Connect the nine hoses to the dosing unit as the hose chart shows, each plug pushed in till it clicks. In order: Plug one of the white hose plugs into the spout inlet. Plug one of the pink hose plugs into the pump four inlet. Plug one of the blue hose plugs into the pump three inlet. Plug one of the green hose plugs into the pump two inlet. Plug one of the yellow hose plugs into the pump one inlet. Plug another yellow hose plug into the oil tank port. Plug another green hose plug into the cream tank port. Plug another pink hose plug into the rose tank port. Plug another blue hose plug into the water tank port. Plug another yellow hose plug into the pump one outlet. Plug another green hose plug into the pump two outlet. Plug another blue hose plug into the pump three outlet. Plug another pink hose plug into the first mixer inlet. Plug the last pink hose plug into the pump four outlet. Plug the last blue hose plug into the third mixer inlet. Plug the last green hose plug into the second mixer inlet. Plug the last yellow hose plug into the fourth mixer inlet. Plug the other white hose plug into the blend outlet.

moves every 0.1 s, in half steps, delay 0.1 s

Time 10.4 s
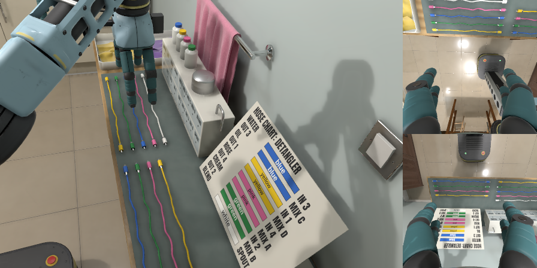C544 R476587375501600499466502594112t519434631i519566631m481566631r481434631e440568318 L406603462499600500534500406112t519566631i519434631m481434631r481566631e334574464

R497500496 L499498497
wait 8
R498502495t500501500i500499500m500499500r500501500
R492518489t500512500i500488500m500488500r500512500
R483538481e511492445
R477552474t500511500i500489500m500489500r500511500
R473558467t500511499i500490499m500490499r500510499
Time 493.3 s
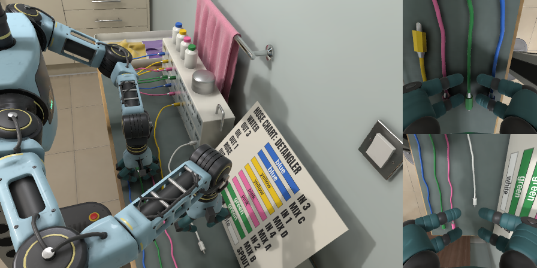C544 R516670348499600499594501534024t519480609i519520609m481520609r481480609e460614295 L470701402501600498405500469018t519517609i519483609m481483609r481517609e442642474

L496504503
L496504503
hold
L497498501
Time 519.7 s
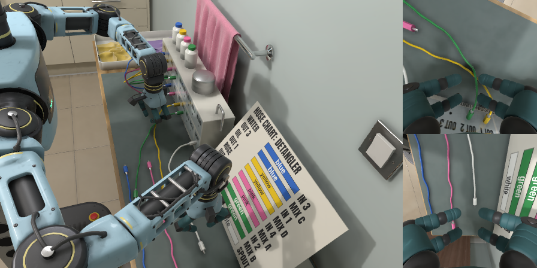C544 R516670348499600499594501534024t519480609i519520609m481520609r481480609e460613295 L476683452501600500436500577023t519520609i519481609m481480609r481519609e428624511

L472500447497458501500
L473502445497456501500
L472500442498456499500e522508473
L474500443500454500500
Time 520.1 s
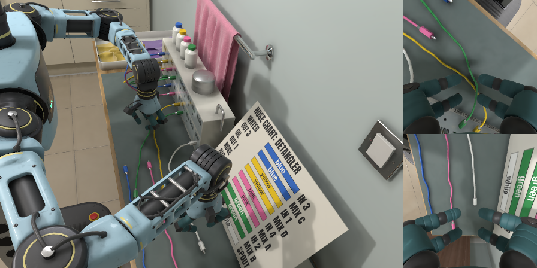C544 R516670348499600499594501534024t519480609i519520609m481520609r481480609e460613295 L472683443500600500419501559023t519520609i519481609m481480609r481519609e431627508

L474502443500454500500
L477504442497454501500
L478504443497456501500
L482502445498458499500
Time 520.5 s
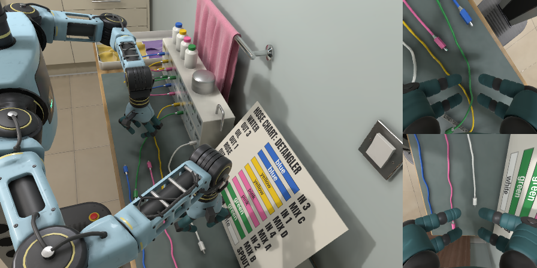C544 R516670348499600499594501534024t519480609i519520609m481520609r481480609e460613295 L468684433500600500406500534023t519520609i519481609m481480609r481519609e435629502

L484502446498460499500
L485504448498462499500
L485504448498464499500
L486506451498468499500
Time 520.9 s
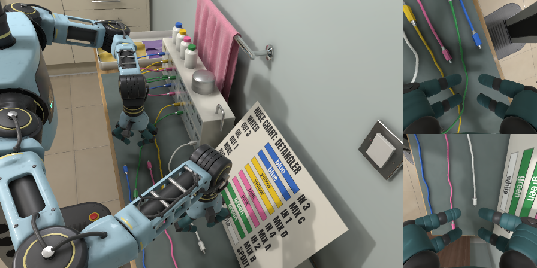C544 R516670348499600499594501534024t519480609i519520609m481520609r481480609e460613295 L465684423501600499401501510023t519520609i519481609m481480609r481519609e439631495

L488506452498472499500
L488508455498474499500
L490512455498476499500
L491516458498478499500
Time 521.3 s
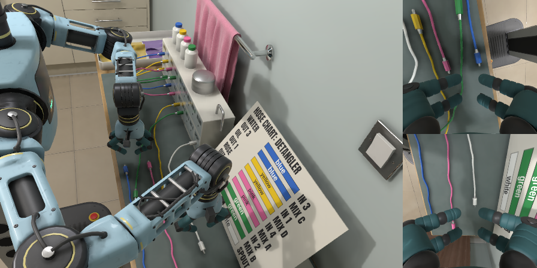C544 R516670348499600499594501534024t519480609i519520609m481520609r481480609e460613295 L463686414501600499400501492023t519520609i519481609m481480609r481519609e441634488

L492518461498480499500
L492520465498482499500
L493520468498486499500e506508469
L494518471498488499500
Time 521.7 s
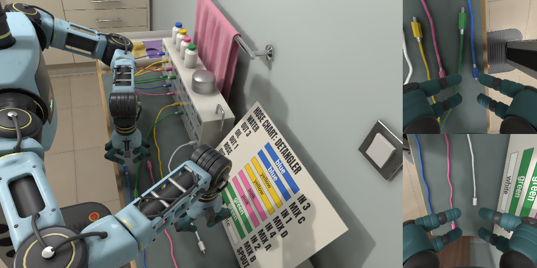C544 R516670348499600499594501534024t519480609i519520609m481520609r481480609e460613295 L462689407501600499402501480023t519520609i519481609m481480609r481519609e442637482

L495518473498488499500
L494516475500488500500
L496516476500488500500
L498512481
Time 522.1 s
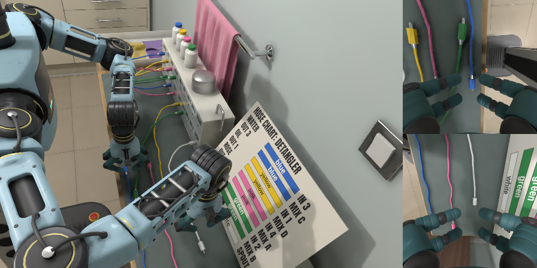C544 R516670348499600499594501534024t519480609i519520609m481520609r481480609e460613295 L461692402501600498404500472023t519520609i519481609m481480609r481519609e443638478

L498508490498496499500
L497502496498498499500
hold
hold
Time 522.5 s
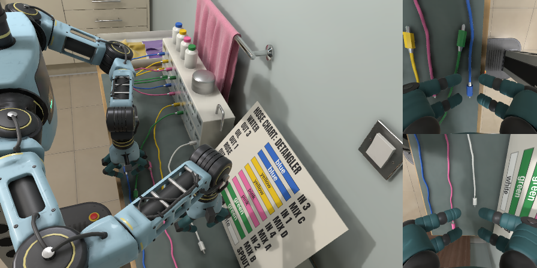C544 R516670348499600499594501534024t519480609i519520609m481520609r481480609e460613295 L461694400501600498405500469023t519520609i519481609m481480609r481519609e443639475

hold
L497502501t500499499i500501499m500501499r500498499
L497508501t500496498i500505498m500505498r500495498
L497512501t500498499i500502499m500502499r500498499
L498514499t500496498i500506497m500505497r500495497
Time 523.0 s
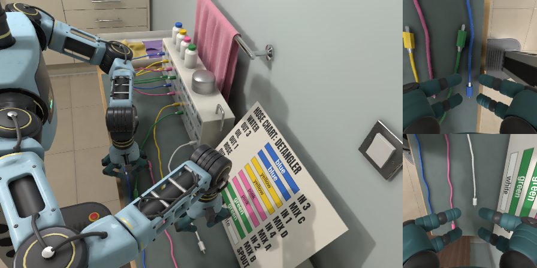C544 R516670348499600499594501534024t519480609i519520609m481520609r481480609e460613295 L461694399501600498405500468021t519519608i519482608m481481608r481518608e443640475

L498514499t500500501i500499501m500500501r500501501
L498514499m500499502
L497512501
L497512501
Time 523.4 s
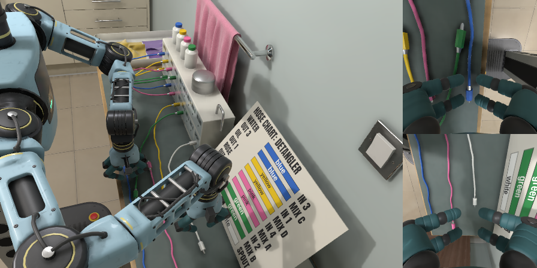C544 R516670348499600499594501534024t519480609i519520609m481520609r481480609e460613295 L461697399501600498405500468017t519517608i519484608m481484608r481516608e442641475

L497512501
L497514501
L497514501
L497512501
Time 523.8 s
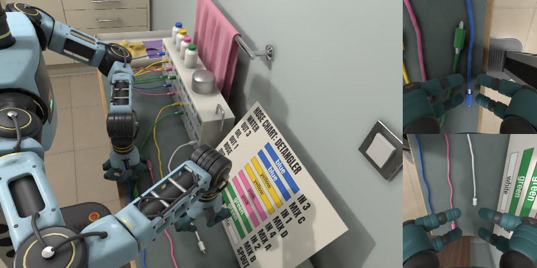C544 R516670348499600499594501534024t519480609i519520609m481520609r481480609e460613295 L461699399501600498405500468018t519517609i519483609m481483609r481517609e442642475

L499510502
L499506502
L497506501
L497504501
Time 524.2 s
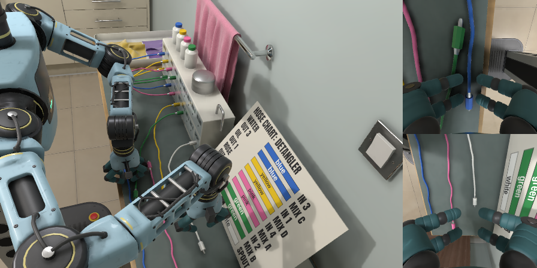C544 R516670348499600499594501534024t519480609i519520609m481520609r481480609e460613295 L461701399501600498405500468018t519517609i519483609m481483609r481517609e442642475

L497504501
hold
L497504501
hold
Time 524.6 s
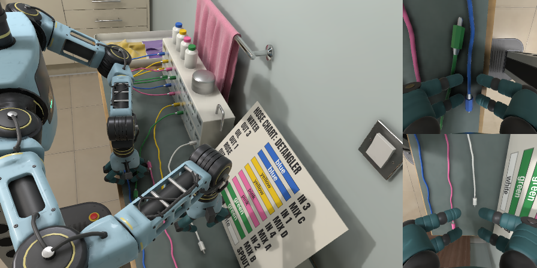C544 R516670348499600499594501534024t519480609i519520609m481520609r481480609e460613295 L461702399501600498405500468018t519517609i519483609m481483609r481517609e441643475

L497498501
hold
Lr500501501
hold
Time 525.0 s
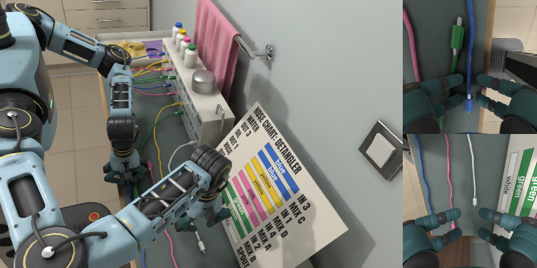C544 R516670348499600499594501534024t519480609i519520609m481520609r481480609e460613295 L461702399501600498405500469018t519517609i519483609m481482609r481517609e441643475

hold
hold
Lt500498500i500502500m500502500r500498500
Lt500495500i500504500m500505500r500495500
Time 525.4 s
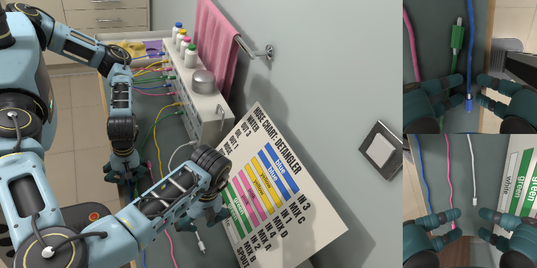C544 R516670348499600499594501534024t519480609i519520609m481520609r481480609e460613295 L461702399501600498405500468018t519517609i519483609m481482609r481517609e441643475

Li500504500
Lt500495500i500504500m500505500r500495500
Lt500495500i500504500m500501500r500495500
Lt500495501i500504501m500499500r500501500
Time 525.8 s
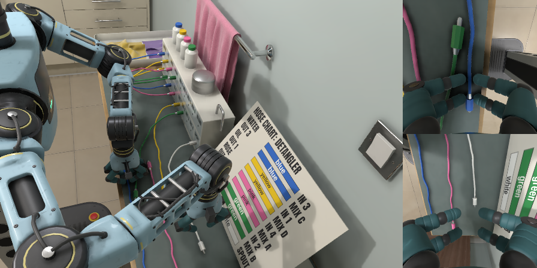C544 R516670348499600499594501534024t519480609i519520609m481520609r481480609e460613295 L461702399501600498405500468008t519511609i519487609m481486609r481513609e441643475

Lt500495500i500504500r500501499
Lt500495500i500505500m500500499
L499502502t500495500i500505500
L497502501t500494500i500505500
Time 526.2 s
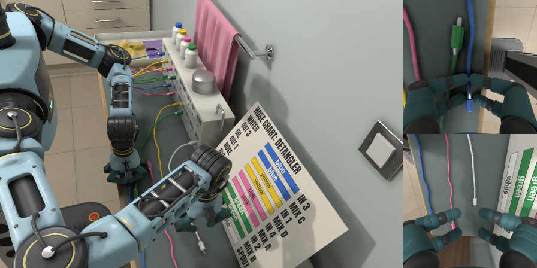C544 R516670348499600499594501534024t519480609i519520609m481520609r481480609e460613295 L461702399501600498405500468000t519506610i519490610m481485609r481514609e441643475

L497502501t500498498i500502498m500502499r500498499
L499504502t500497497i500504497m500504499r500496499
L499504502
hold
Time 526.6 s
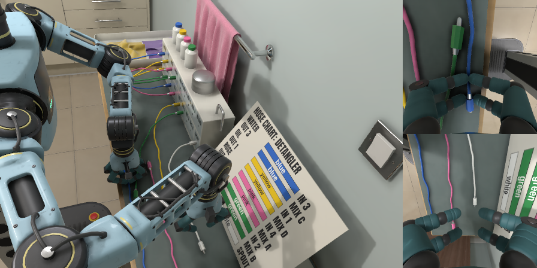C544 R516670348499600499594501534024t519480609i519520609m481520609r481480609e460613295 L461702399501600498405500469000t519506610i519490610m481487609r481513609e441643475

Lm500503499
hold
hold
Lt500496497i500506497m500504498r500496498
Li500506496m500505498
Lr500495498
Li500506496
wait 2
L498492499t500495497i500507496m500505497r500495497
L499484497t500494496i500508495m500507496r500493496
L499476497
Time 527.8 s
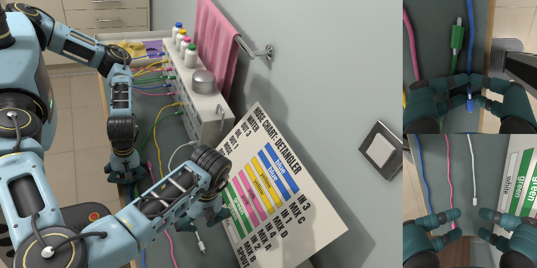C544 R516670348499600499594501534024t519480609i519520609m481520609r481480609e460613295 L461702399501600498405500468000t519506610i519491610m481487609r481512609e441643475

L498474499
L496476503i500509494
L495480506
L493482514500502500500
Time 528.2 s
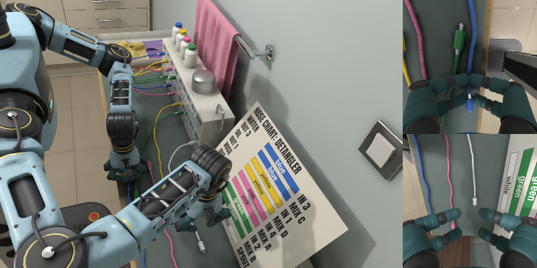C544 R516670348499600499594501534024t519480609i519520609m481520609r481480609e460613295 L461698399501600498405500468000t519505610i519491610m481487609r481512609e442641475

L491482524502504501500
L486482538502506501500
L483484550502506501500
L478484560500508500500
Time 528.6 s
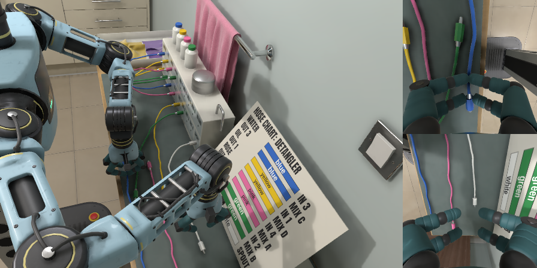C544 R516670348499600499594501534024t519480609i519520609m481520609r481480609e460613295 L460695402501600498405500470000t519505610i519491610m481487609r481512609e442640478

L477486567502510501500
L477488567502514501500
L481490564502514501500
L484492557502518501500
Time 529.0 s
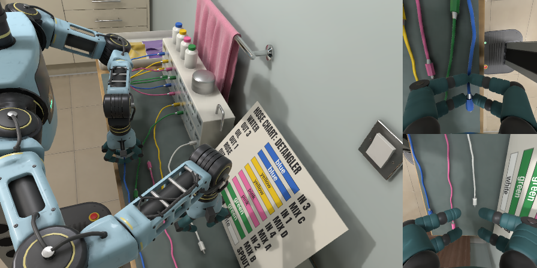C544 R516670348499600499594501534024t519480609i519520609m481520609r481480609e460613295 L457693413501600498403501476000t519505610i519491610m481487609r481512609e439639488

L487494551502520501500e483482545
L490494548502524501500
L492494549502528501500
L495496548502534501500
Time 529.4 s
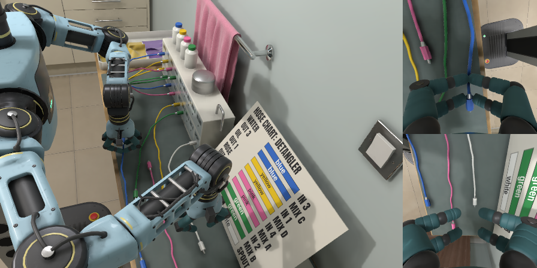C544 R516670348499600499594501534024t519480609i519520609m481520609r481480609e460613295 L455691422501600499401501487000t519505610i519491610m481487609r481512609e435637497

L497496547502538501500
L500496547502542501500
L502496543502544501500
L507496541502546501500
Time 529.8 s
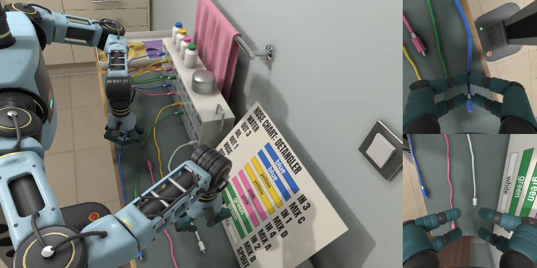C544 R516670348499600499594501534024t519480609i519520609m481520609r481480609e460613295 L454691430501600499400501509000t519505610i519491610m481487609r481512609e432634504

L511496536500546500500
L515498534500544500500
L518500533500542500500
L519500529502542501500
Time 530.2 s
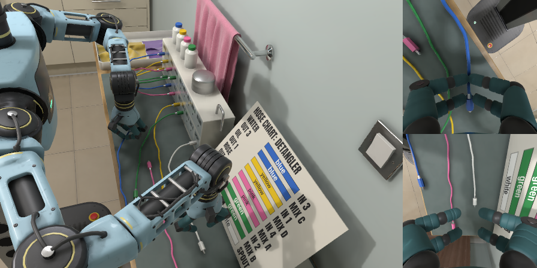C544 R516670348499600499594501534024t519480609i519520609m481520609r481480609e460613295 L456690437500600499406500535000t519505610i519491610m481487609r481512609e429631508

L522500528502542501500
L525500527501542498500
L527500526501542498500
L530498525501540498500e501482507
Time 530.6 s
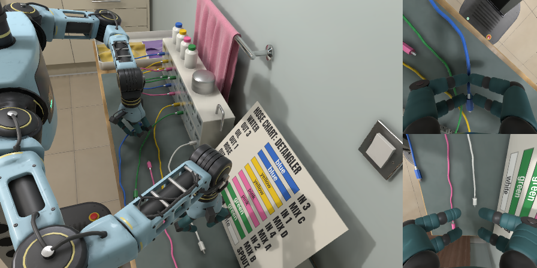C544 R516670348499600499594501534024t519480609i519520609m481520609r481480609e460613295 L461690442500600500418500558000t519505610i519491610m481487609r481512609e428629510

L531498524500538500500
L532496522500536500500
L533496520500536500500
L533498518501534498500
